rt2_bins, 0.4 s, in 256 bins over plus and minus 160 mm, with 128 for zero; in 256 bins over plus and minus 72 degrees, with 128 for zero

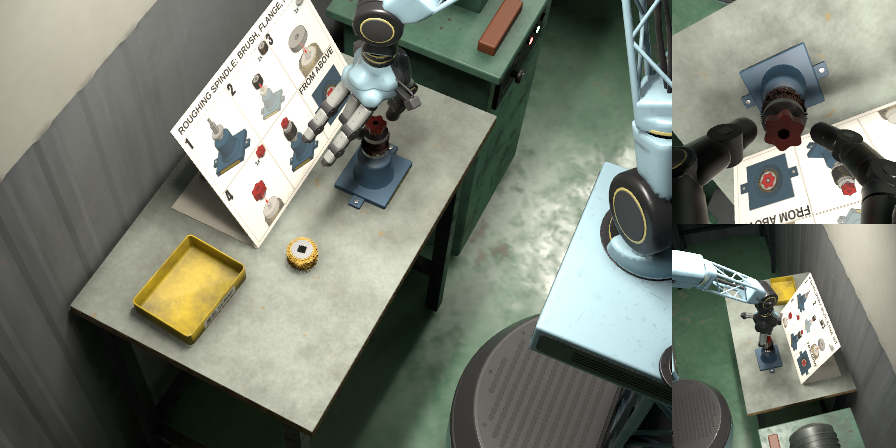R 573 -52 175, 0 0 -100, 50 87 0, 49, tips 0 -37 175, 30 125 157, 0 35 178, -30 126 156. Camera 135 1018 1656, 23 -48 -85, -90 -43 0

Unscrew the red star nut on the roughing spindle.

0 128 128 128 128 128 57 172 128 128 128 128 128 128 128 128 128 128 128 128
